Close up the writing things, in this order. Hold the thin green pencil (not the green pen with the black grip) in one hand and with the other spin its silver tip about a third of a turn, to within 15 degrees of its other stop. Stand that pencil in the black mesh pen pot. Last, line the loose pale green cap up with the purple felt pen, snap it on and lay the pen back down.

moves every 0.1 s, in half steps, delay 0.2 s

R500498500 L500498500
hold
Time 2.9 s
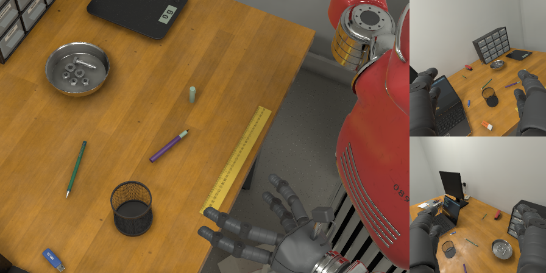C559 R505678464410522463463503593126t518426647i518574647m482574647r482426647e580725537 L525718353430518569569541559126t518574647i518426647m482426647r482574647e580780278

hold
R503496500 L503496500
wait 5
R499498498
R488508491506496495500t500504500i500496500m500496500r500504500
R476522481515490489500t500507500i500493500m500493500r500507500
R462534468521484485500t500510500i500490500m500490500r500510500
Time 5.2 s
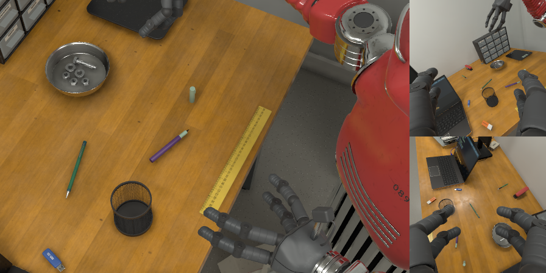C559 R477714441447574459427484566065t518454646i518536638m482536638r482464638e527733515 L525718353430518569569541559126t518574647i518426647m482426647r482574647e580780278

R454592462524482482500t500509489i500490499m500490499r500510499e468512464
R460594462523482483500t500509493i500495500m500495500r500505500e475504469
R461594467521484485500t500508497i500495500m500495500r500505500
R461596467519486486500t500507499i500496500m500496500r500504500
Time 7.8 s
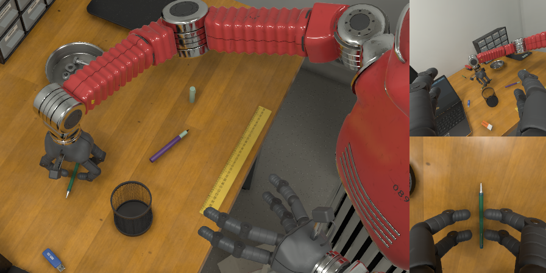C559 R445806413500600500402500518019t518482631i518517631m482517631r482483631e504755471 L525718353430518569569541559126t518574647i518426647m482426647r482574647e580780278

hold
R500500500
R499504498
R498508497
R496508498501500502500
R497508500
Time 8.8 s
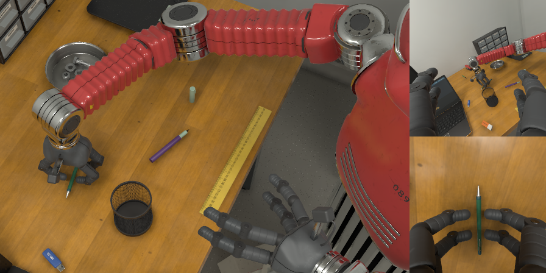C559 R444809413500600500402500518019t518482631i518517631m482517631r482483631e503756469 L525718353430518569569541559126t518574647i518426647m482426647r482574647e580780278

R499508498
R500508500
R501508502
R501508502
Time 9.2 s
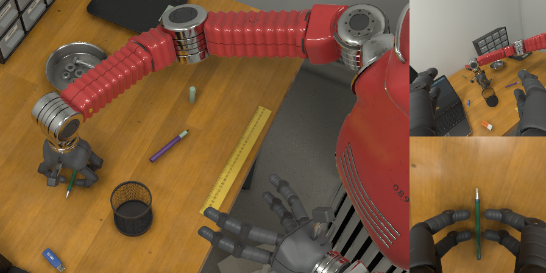C559 R443812412500600500402500518019t518482631i518517631m482517631r482483631e503757468 L525718353430518569569541559126t518574647i518426647m482426647r482574647e580780278

R500508500
R502508499
R503496500
hold
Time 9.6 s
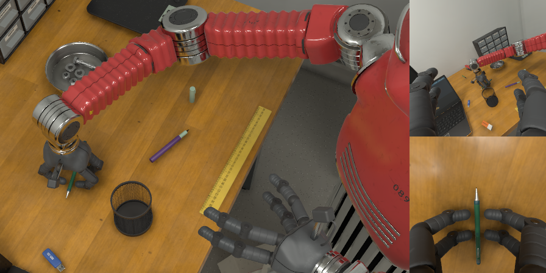C559 R443813413499600500402499519018t518483630i518517631m482517631r482483630e504757468 L525718353430518569569541559126t518574647i518426647m482426647r482574647e580780278

hold
hold
hold
hold
Rt500502500i500498500m500498500r500502500
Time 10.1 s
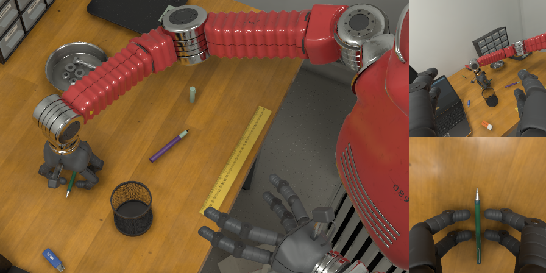C559 R443813413500600500402500519019t518483631i518517631m482517631r482483631e504757468 L525718353430518569569541559126t518574647i518426647m482426647r482574647e580780278

R500498500t500505500i500495500m500495500r500505500
Rt500505500
Rt500504500i500495500m500495500r500505500
Rt500503500i500495500m500495500r500505500
Rt500503500i500495500m500495500r500505500
Rt500503500i500495500m500495500r500505500
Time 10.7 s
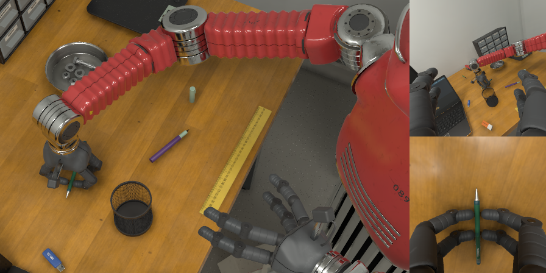C559 R443813413499600500402499519009t518488630i518513631m482513631r482488630e504757468 L525718353430518569569541559126t518574647i518426647m482426647r482574647e580780278

Rt500499500i500499500m500499500r500501500
Rt500501498i500495497m500495497r500505497
Rt500505496i500491494m500491494r500509494
Rt500507495i500488492m500488492r500512492
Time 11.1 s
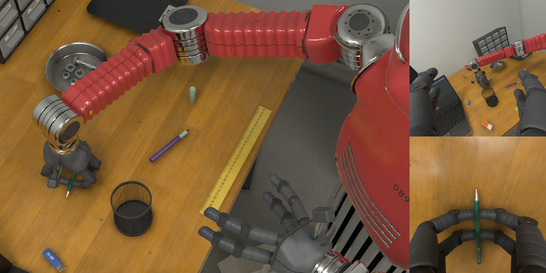C559 R443813413499600500402499519004t518490631i518510631m482510631r482490631e504757468 L525718353430518569569541559126t518574647i518426647m482426647r482574647e580780278

R502496499t500508495i500487491m500486491r500515491 L501498502t500498500i500502500m500502500r500498500
R503482500t500513491i500480485m500479485r500522484 L495508506501498494500t500495500i500505500m500505500r500495500
R503464500t500516489i500476481m500476481r500525480 L485520511503494488500t500492500i500508500m500508500r500492500
R506444498497496502500 L476530518506490481500t500490500i500510500m500510500r500490500
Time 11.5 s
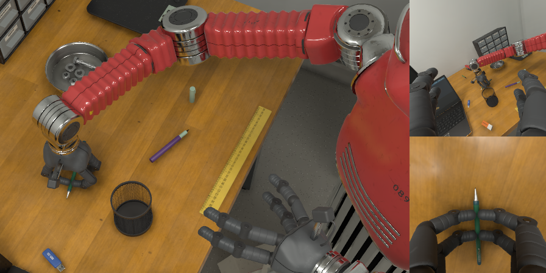C559 R443814413500600500402499519001t518490629i518508630m482508630r482491630e504758468 L525718353430518569569541559126t518574647i518426647m482426647r482574647e580780278

R513432491491492504500m500476481 L471538521506488478500t500490500i500511500m500511500r500489500
R523424483482484509500r500525480 L469544523507488475500t500492500i500511500m500511500r500489500
R530422480475480511500 L469544523507488475500t500494500i500511500m500511500r500489500
R533420478474478512500 L469544523507488475500t500495500i500511500m500511500r500489500
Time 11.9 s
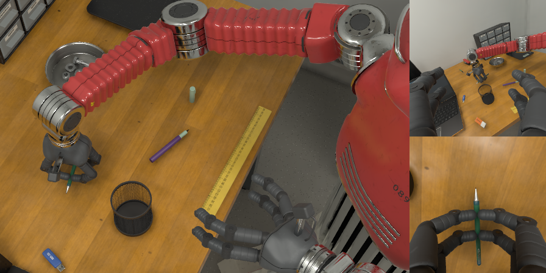C559 R444804411498600497401498516001t518491629i518508629m482508629r482491629e503754471 L520724356429524566570531564108t518562647i518438647m482438647r482562647e578781281

R535422477474476512500 L468544524505488476500t500494500i500511500m500511500r500489500e484514532
R534432475474476512500 L468542524505488476500t500493500i500511500m500511500r500489500
R534442475474476512500 L467542522507488475500t500492500i500511500m500511500r500489500
R532452476472476513500 L467544522507488475500t500492500i500512500m500512500r500488500
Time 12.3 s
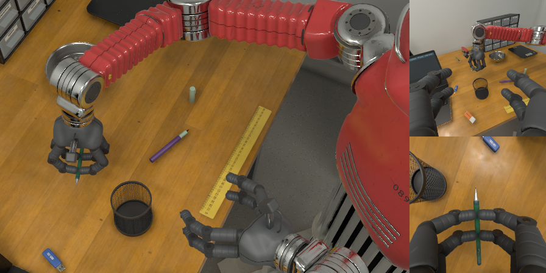C559 R450788406491597479400491501001t518491629i518508629m482508629r482491629e506752480 L513735360429534561569515571088t518555647i518451647m482451647r482549647e575784286

R531462477474478512500 L468544521507488475500t500491500i500512500m500512500r500488500
R531470477474478512500 L469542523507486475500t500491500i500512500m500512500r500488500
R532476476472476513500 L469542523507486475500t500491500i500512500m500512500r500488500
R533484478472476513500 L468540521506488478500t500491500i500512500m500512500r500488500e485510533
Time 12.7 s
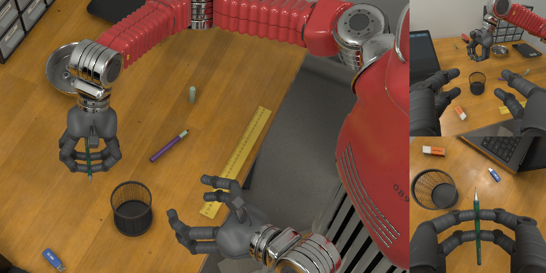C559 R456779401487591460403481487001t518491629i518508629m482508629r482491629e509752487 L506745365431544557564500577064t518545647i518464647m482464647r482536647e572786292

R532490476474476512500 L467542522506488478500t500490500i500512500m500512500r500488500e484512536
R532502476474476512500 L467544522507488475500t500489500i500506500m500506500r500494500e486508535
R531508475472476513500 L467542522507488475500t500489500i500506500m500506500r500494500e486504532
R531514477472476513500 L469538523505490479500t500489500e488504531
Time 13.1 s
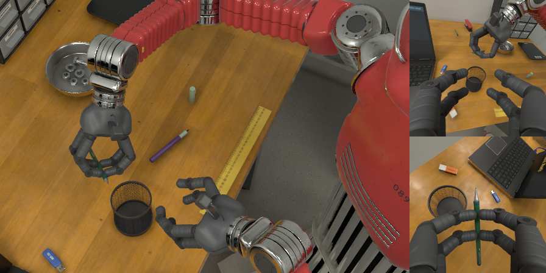C559 R463775395488580441408468476001t518491629i518508630m482508629r482491629e513756493 L499755369434553553555486582039t518533647i518478647m482478647r482522647e569788299

R531516477474478512500 L469540525504492482500t500498499i500502499m500502499r500498499
R525512479480482510500 L469536525503494490500t500492497i500514495m500514495r500486495
R519508486485486506500 L469530523t500498500i500501500m500501500r500499500
R510502493491492504500 L477522519t500497501
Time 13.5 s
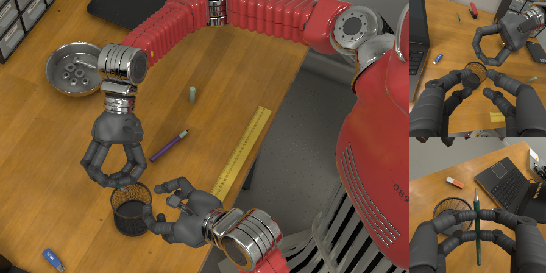C559 R469778389492566426417455468001t518491629i518508630m482508629r482491629e519762498 L492764374440561551546474585022t518521647i518483647m482483647r482517647e566789305

R504500499 L483514515t500498501
L493506510t500495498i500507497m500507497r500493497
Lt500498500i500499500m500499500r500501500
hold
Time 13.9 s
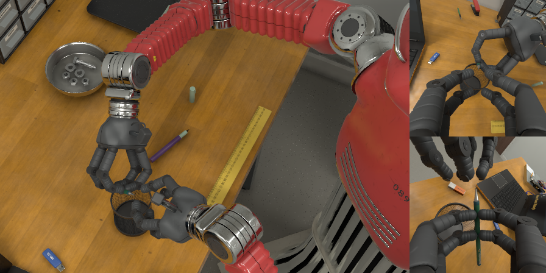C559 R472780387495561421420449467001t518491629i518508630m482508629r482491629e521765498 L486770378440562550544473586016t518518647i518485647m482485647r482515647e566790308

hold
Li500497501m500497501r500503501
hold
L503492500
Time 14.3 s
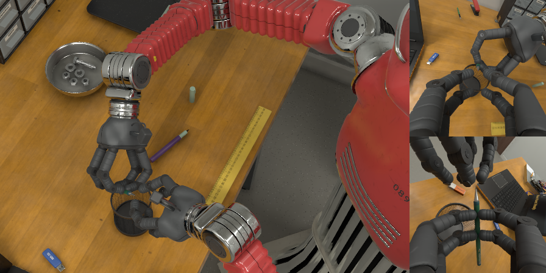C559 R472780387495561421420450467001t518491629i518508630m482508629r482491629e521765498 L486771379440562550544473586014t518516647i518485646m482485646r482515646e566790309

L503490500
hold
hold
hold
L496506505t500499500i500501500m500501500r500499500
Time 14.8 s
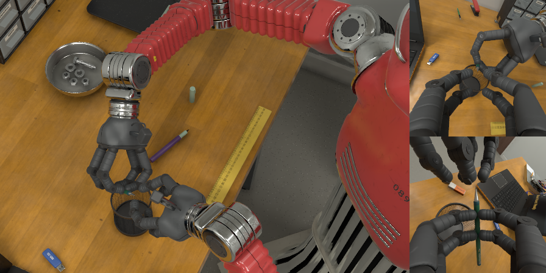C559 R472780387495561421420450467001t518491629i518508630m482508629r482491629e521765498 L486770379439562550544473586015t518516647i518484647m482484647r482516647e566790309

L492516509501500502500t500496499i500506498m500506498r500494498
L489518513t500499500i500501500m500501500r500499500
L491512512t500497499i500505499m500505499r500495499
L491508512t500501501i500498501m500498501r500502501
L490508510
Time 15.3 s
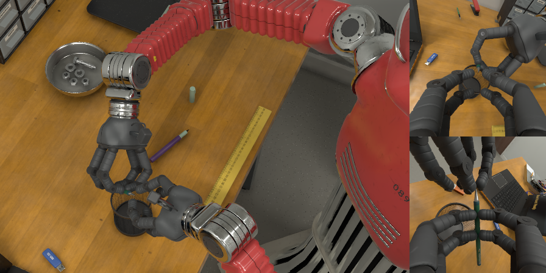C559 R472780387495561421420450467001t518491629i518508630m482508629r482491629e521765498 L484773380439561551544473586010t518514646i518487646m482487646r482513646e566791309

L495504506
hold
hold
L500496500
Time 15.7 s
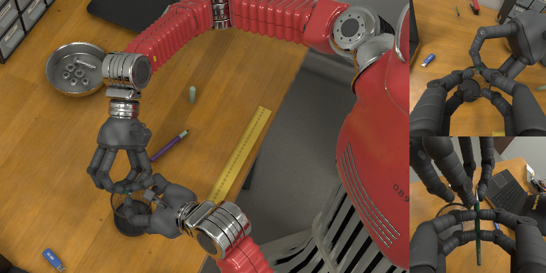C559 R472780387495561421420450467001t518491629i518508630m482508629r482491629e521765498 L482775382439561551544473585012t518514647i518486647m482486647r482514647e566791311

Lt500497499i500502500m500502500r500498500
Lt500494499i500505500m500505500r500495500
hold
Lt500495500i500505500m500505500r500495500
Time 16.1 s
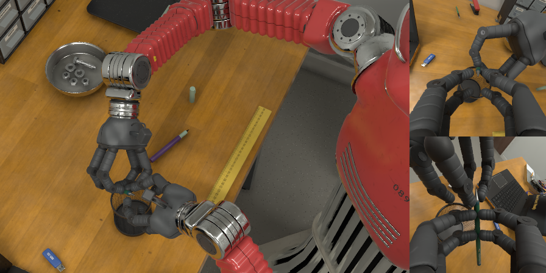C559 R472780387495561421420450467001t518491629i518508630m482508629r482491629e521765498 L482775382439561551544473585011t518513647i518486647m482486647r482514647e566791311

Lt500501500i500505500m500505500r500495500
Li500501500m500505500r500495500
Lt500497499i500504498m500503499r500497499
Lt500493498i500509496m500507496r500493496
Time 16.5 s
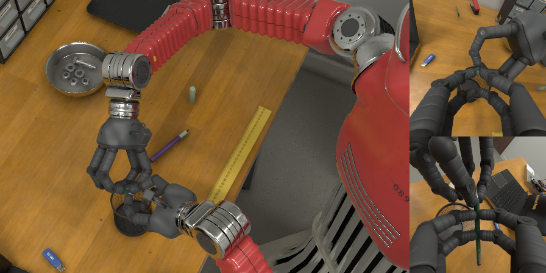C559 R472780387495561421420450467001t518491629i518508630m482508629r482491630e521765498 L482775382439561551544473585004t518510647i518490647m482492647r482508647e566791311

Lt500490497i500513494m500511494r500489494
Lt500490496i500514494m500511494r500489494
Lm500511495r500489495
hold
Lm500511495r500489495
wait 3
L502496499498502501500
L500496497490510507500
L499498496480518517500e498492484
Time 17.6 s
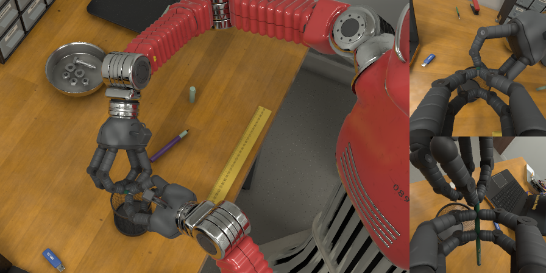C559 R472780387495561421420450467001t518491629i518508630m482508629r482491630e521765498 L482775382439561551544473585000t518508646i518492646m482494646r482506646e566791311

L499498496475524521500
L498498497474526522500
L498496497475526521500
L498496497475526521500
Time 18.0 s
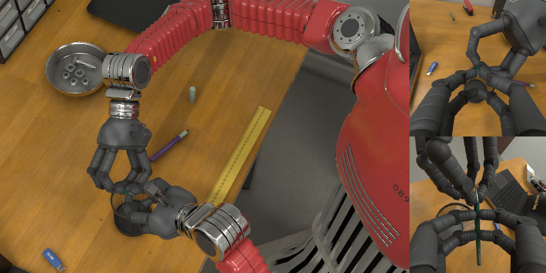C559 R472780387495561421420450467001t518491629i518508630m482508629r482491630e521765498 L482775381439561551557490581000t518508646i518492647m482494646r482506646e566789308

L498496497475526521500
L498496497475526521500
L498494497475524521500
L498494497475524521500e495482484
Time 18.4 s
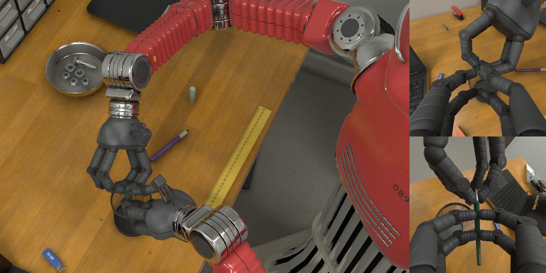C559 R472780387495561421420450467001t518491629i518508630m482508629r482491630e521765499 L481775380439561551571514569000t518508646i518492647m482494646r482506646e565785302

L496494498474526522500
L496494498474526519500
L496494498474526519500
L497494500475524521500
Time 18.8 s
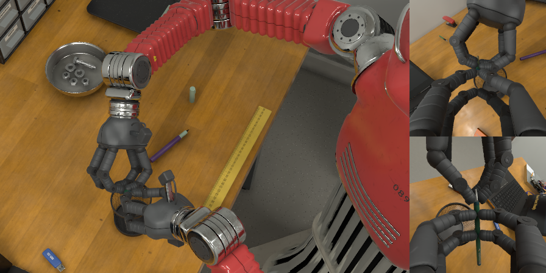C559 R472780387495561421420449467001t518491629i518508630m482508629r482491630e521765499 L480775379439561551578536551000t518508646i518492647m482494646r482506646e564781298

L497494500475524521500
L497492500474526522500
L497492500474526522500
L497492500475526521500e496484491
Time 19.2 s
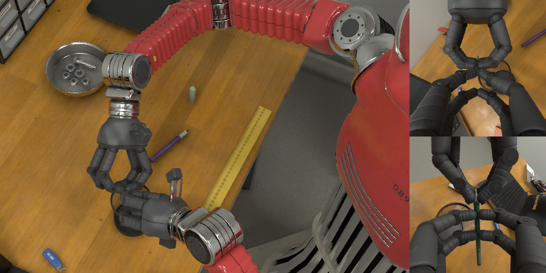C559 R472780387495561421420450467001t518491629i518508630m482508629r482491630e521765499 L479774379439561551579555529000t518508646i518492647m482494646r482506646e562776294

L497492500475526521500
L497492500475526521500
L498492501475524521500
L498492501475524521500
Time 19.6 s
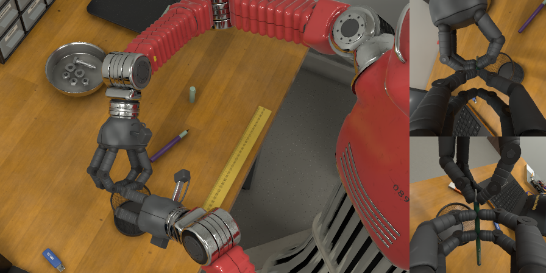C559 R472780387495561421420449467001t518491629i518508630m482508629r482491630e521765499 L478773378439561551572569503000t518508646i518492647m482494646r482506646e561772292

L498492504474526522500
L498492504474524519500
L500492503474524519500
L500492503475526521500
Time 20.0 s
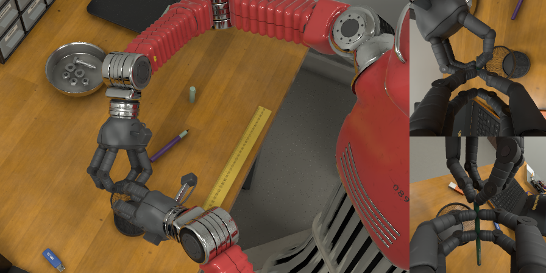C559 R472780387495561421421449466001t518491629i518508630m482508629r482491630e521765499 L477772379439561551559578478000t518508646i518492647m482494646r482506646e560768290

L500492503475526521500
L499492506475524521500e495468489
L499492506474526522500e493446480
L502492506474526522500e491420474
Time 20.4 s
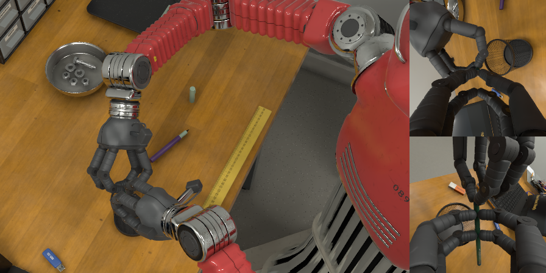C559 R472780387495561421421449466001t518491629i518508630m482508629r482491630e521765499 L476771379439561551541579455000t518508646i518492647m482494646r482506646e559763288

L502492506475526521500e490382473
L501492504477524517500e492362479
L501494502485514511500e496402491
hold
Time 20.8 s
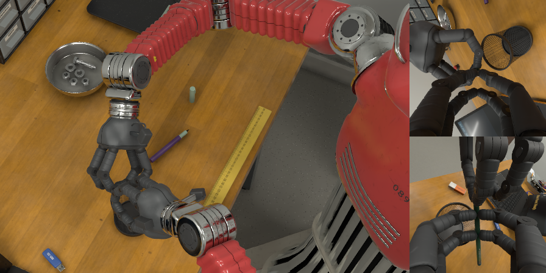C559 R472780387495561421421449466001t518491629i518508630m482508629r482491630e521765499 L476770380439561551519574435000t518508646i518492647m482494646r482506646e557746283

hold
hold
L503496500t500493497i500509496m500508496r500492496e500492500
L504494499t500498499i500503499m500503499r500497499e500486500
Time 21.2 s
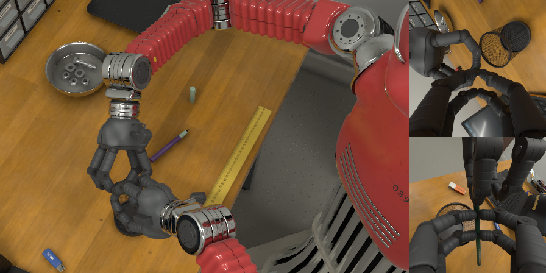C559 R472780387495561421421449466001t518491629i518508630m482508629r482491630e521765499 L476770380439561551514571431000t518508646i518492647m482494646r482506646e557734282

Lt500501500i500499500m500499500r500501500e500488500
hold
Lt500501500m500499500r500501500
L503494498t500502500i500500499
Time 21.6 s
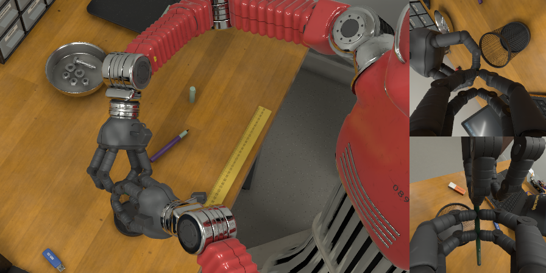C559 R472780387495561421421449467001t518491629i518508630m482508629r482491630e521765499 L476770380439561551514571431003t518509646i518490647m482493646r482507646e557732282

L511486492t500504500i500498500m500497500r500503500e507482492
R503494500 L521476485t500507500i500494499m500493500r500507500e515458484
R503482500496502495500 L533470481500498500500t500509500i500490499m500489500r500511500e522448479
R504468499493504490500 L543472481504494495500t500508500i500491500m500489501r500511501e527462473
R506452498491506487500 L545482487509484488500
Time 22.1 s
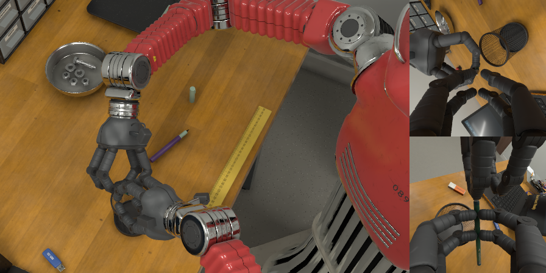C559 R472779387495561421420450467001t518491629i518508630m482508629r482491630e521765498 L478768378439561551514571431009t518513646i518488647m482490646r482510646e559728280

R506444495490508483500 L542492494513476481500
R505436496489508481500 L542496499515470479500m500498500r500502500
R508440497489508481500 L542498504516470478500
R508448497487508482500i500475480m500476482r500526479 L542498504516472478500
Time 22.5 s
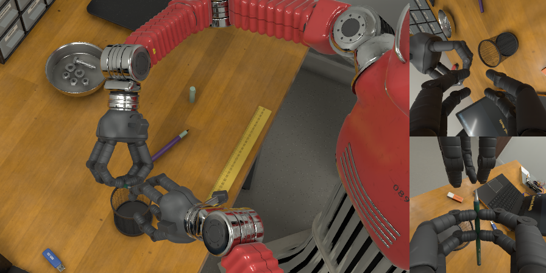C559 R472771386497556417415455473001t518491629i518508630m482508629r482491630e520764498 L486765375439563548527573438025t518521647i518479647m482480647r482520647e563723276

R506456495487508482500 L542498504516472478500e498514501
R506466495487508482500 L544500502515470479500e497516502
R506472495487508482500 L544500502513470478500e495514504
R508480497489508481500 L541498502515472479500e498502501
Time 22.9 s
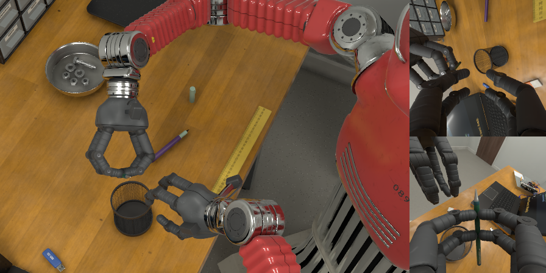C559 R473761385499549413408465482001t518491629i518508630m482508629r482491630e519762498 L495765375439567542550574454026t518521647i518479647m482479647r482521647e563725275

R506484498489508481500 L542500504516472478500e498504501
R508490497487508482500 L541500502516470478500e496502505
R506496495487508482500 L541500502515470479500
R506502495486508481500 L542498504515470479500
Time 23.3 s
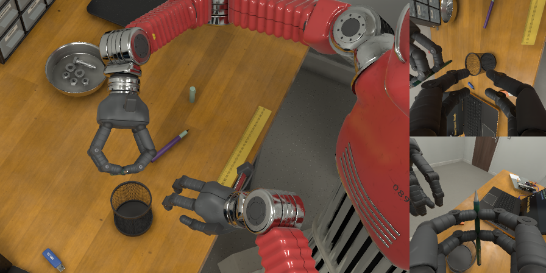C559 R474756384500541409403477490001t518491629i518508630m482508629r482491630e520763499 L504766375442572537569568475026t518521647i518479647m482479647r482521647e563727275

R506508495487508479500 L544500502515472477500
R508514497489508481500 L544500502515472477500
R508514497488508484500 L541500502516470478500
R508514497489506485500 L541500502515470479500
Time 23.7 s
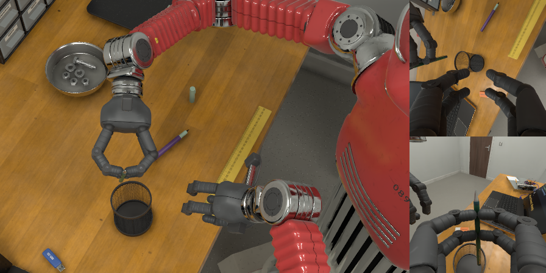C559 R475757383499533406401490497001t518491629i518508630m482508629r482491630e522766500 L512767376446577534582558498026t518521647i518479647m482479647r482521647e562727276

R506508498493504490500 L541500502515472479500
R503502498496504495500 L541498502516472478500
R502498499499502498500 L543500501516470478500
L543500501516470478500
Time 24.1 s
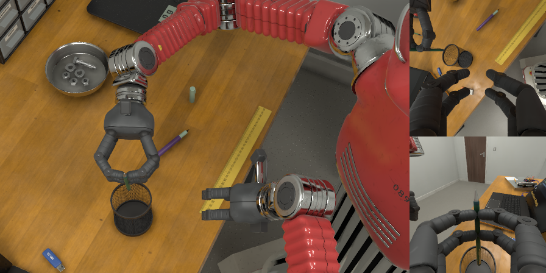C559 R476760382498526404400500502001t518491629i518508630m482508629r482491630e525769501 L521768376452582532587544521026t518521647i518479647m482479647r482521647e561728277

R501496502 L541500502515472479500
L541500502513472478500
L541500502513470478500
L543500501516470478500
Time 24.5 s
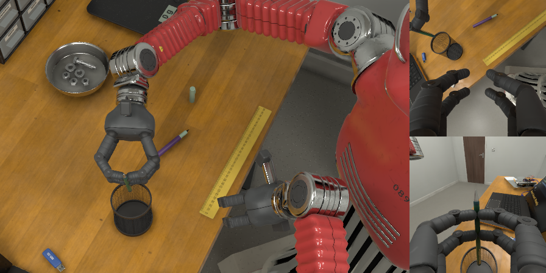C559 R476761382497526403400501503001t518491629i518508630m482508629r482491630e526770502 L529768376458585532586526544026t518521647i518479647m482479647r482521647e561730276

L541500502516472478500
L533500501513478483500
L526500501508482487500
L514498499505490494500
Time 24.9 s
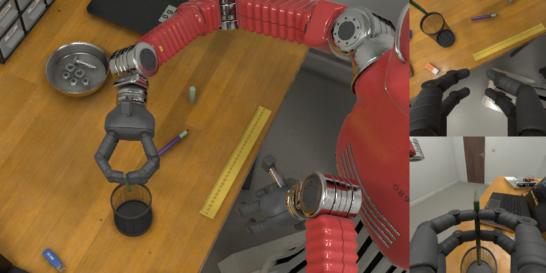C559 R476761382497526403400501503001t518491629i518508630m482508629r482491630e526770502 L538769376465588533577507563026t518521647i518479647m482479647r482521647e562732276

L506496501
hold
hold
hold
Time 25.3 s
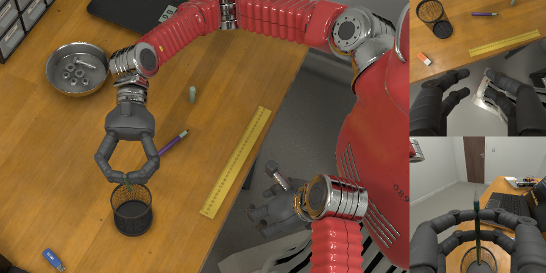C559 R476761382497526403400501503001t518491629i518508630m482508629r482491630e526770502 L541769376467588534572500570026t518521647i518479647m482479647r482521647e562733275

hold
Rm500509503r500493503
Rm500511504r500489504
Rm500514507r500486507
Rt500515489m500515506r500485506
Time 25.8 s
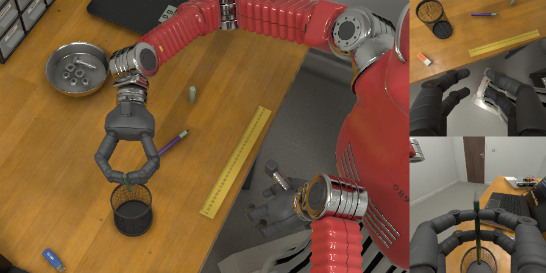C559 R476761382497526403400501503001t518491629i518508630m482510630r482490630e526770502 L541769376467588534572500569026t518521647i518479647m482479647r482521647e562733275

Rm500515505r500485505
Rm500516504r500484504
Rm500516503r500484503
Ri500476480m500517502r500483502
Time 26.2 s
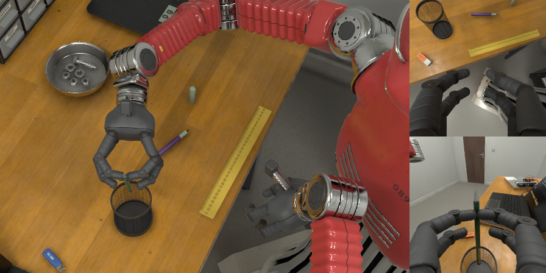C559 R476761382497526403400501503001t518491630i518508630m482528637r482472638e526770502 L541769376467588534572500569026t518521647i518479647m482479647r482521647e562733275

Rm500517501r500483501
Rm500517500r500483500
Rm500517499r500483499
Rm500516498r500484498
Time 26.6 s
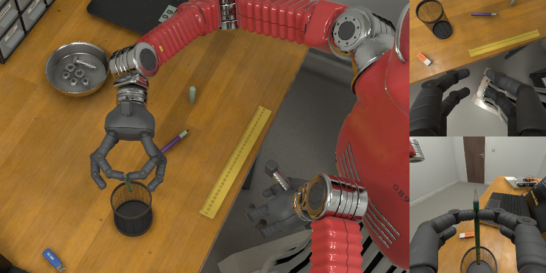C559 R476761382497526403400501503001t518490630i518507630m482548640r482452641e526770502 L541769376467588534572500569026t518521647i518479647m482479647r482521647e562733275

R503500500
R502512499
R502530499
R502548499
